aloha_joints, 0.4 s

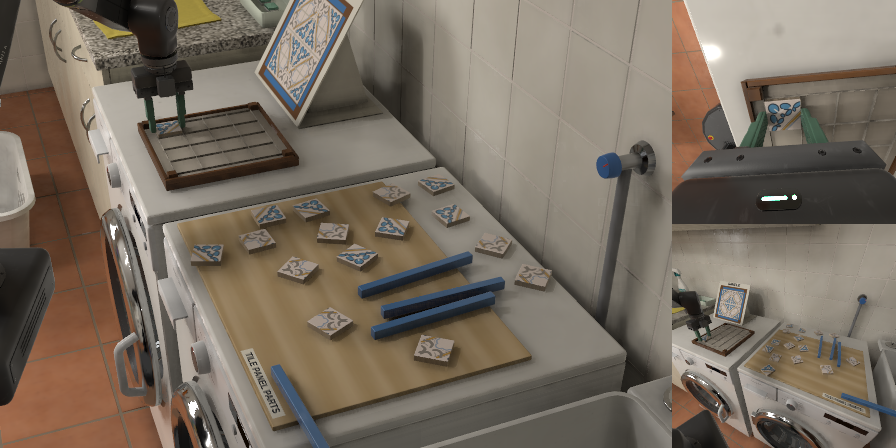R joints 20 56 67 0 56 -40, 607 -265 37, 0 0 -100, 34 -94 0, 48. Torso joints 490. Base. Camera -1186 -588 928, 84 -1 -54, -1 -100 -1
[0.343, 0.979, 1.176, 0.000, 0.984, -0.695, 0.44, 0.490, 0.000, 0.000, 0.000]

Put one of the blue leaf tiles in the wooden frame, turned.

[0.343, 0.980, 1.176, 0.000, 0.984, -0.695, 0.56, 0.490, 0.000, 0.000, 0.000]
